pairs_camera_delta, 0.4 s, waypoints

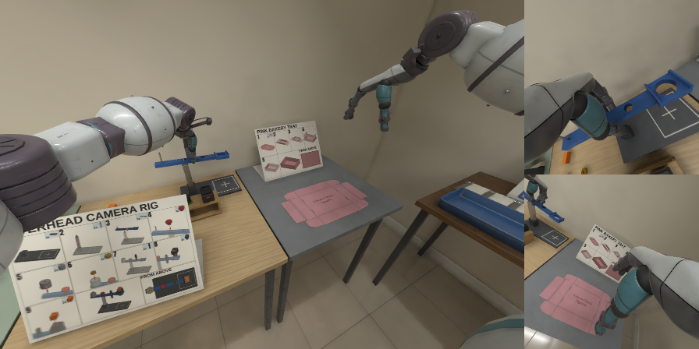R 350 -185 605, 0 83 55, -42 -50 76, 119, tips 21 -13 152, 30 130 154, 6 130 155. L -325 -81 833, -2 87 49, 43 45 -78, 26, tips 21 -34 153, 29 -81 154, 6 -81 155. Base. Head -25 33. Camera 1424, 0 -83 -55

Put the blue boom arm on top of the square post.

R: position x=+0 y=+0 z=-1 | L: position x=+2 y=+3 z=+2 rotation rx=+3.4 ry=+0.8 rz=-1.2 grip=-15 thumb thumb_x=+2 thumb_y=-24 thumb_z=-7 index index_x=+0 index_y=+17 index_z=-5 middle middle_x=+0 middle_y=+9 middle_z=-3 | base forward=+0 left=+0 turn_left=+0.0
